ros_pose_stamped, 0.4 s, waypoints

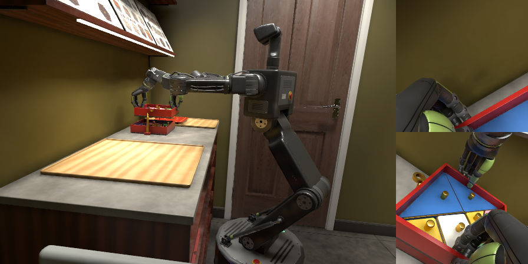R 520 213 1005, 1 11 -99, 85 53 7, 1, tips 16 38 124, 23 54 125, 4 55 125, -12 54 121, -27 54 108. L 680 349 1005, 8 -13 -99, -85 -53 0, 1, tips 16 -38 124, 21 -54 125, 3 -54 126, -12 -55 122, -27 -53 109. Base. Camera -535 1294 1196, 61 -76 -22, -77 -63 4
right_pose: {position: {x: 0.5200, y: 0.2126, z: 1.0049}, orientation: {x: -0.483, y: -0.874, z: -0.053, w: 0.023}}
right_gripper: {position: 0.0014}
right_thumb: {thumb_x: 0.0157, thumb_y: 0.0377, thumb_z: 0.1245}
right_index: {index_x: 0.0230, index_y: 0.0537, index_z: 0.1250}
right_middle: {middle_x: 0.0043, middle_y: 0.0546, middle_z: 0.1247}
right_ring: {ring_x: -0.0125, ring_y: 0.0543, ring_z: 0.1208}
right_little: {little_x: -0.0274, little_y: 0.0542, little_z: 0.1083}
left_pose: {position: {x: 0.6802, y: 0.3493, z: 1.0052}, orientation: {x: 0.873, y: -0.482, z: 0.065, w: 0.038}}
left_gripper: {position: 0.0013}
left_thumb: {thumb_x: 0.0156, thumb_y: -0.0376, thumb_z: 0.1244}
left_index: {index_x: 0.0212, index_y: -0.0538, index_z: 0.1248}
left_middle: {middle_x: 0.0030, middle_y: -0.0541, middle_z: 0.1256}
left_ring: {ring_x: -0.0123, ring_y: -0.0546, ring_z: 0.1221}
left_little: {little_x: -0.0274, little_y: -0.0532, little_z: 0.1091}
base: {forward: 0.0000, left: 0.0000, turn_left: 0.000}

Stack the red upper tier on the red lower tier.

right_pose: {position: {x: 0.5293, y: 0.2193, z: 1.0091}, orientation: {x: -0.485, y: -0.873, z: -0.055, w: 0.023}}
right_gripper: {position: 0.0004}
right_thumb: {thumb_x: 0.0195, thumb_y: 0.0680, thumb_z: 0.1104}
right_index: {index_x: 0.0196, index_y: 0.0342, index_z: 0.1160}
right_middle: {middle_x: 0.0047, middle_y: 0.0497, middle_z: 0.1225}
right_ring: {ring_x: -0.0116, ring_y: 0.0481, ring_z: 0.1178}
right_little: {little_x: -0.0257, little_y: 0.0519, little_z: 0.1077}
left_pose: {position: {x: 0.6887, y: 0.3554, z: 1.0088}, orientation: {x: 0.875, y: -0.478, z: 0.066, w: 0.037}}
left_gripper: {position: 0.0000}
left_thumb: {thumb_x: 0.0192, thumb_y: -0.0686, thumb_z: 0.1094}
left_index: {index_x: 0.0202, index_y: -0.0424, index_z: 0.1198}
left_middle: {middle_x: 0.0046, middle_y: -0.0451, middle_z: 0.1215}
left_ring: {ring_x: -0.0123, ring_y: -0.0524, ring_z: 0.1208}
left_little: {little_x: -0.0262, little_y: -0.0483, little_z: 0.1073}
base: {forward: 0.0001, left: -0.0002, turn_left: 0.000}
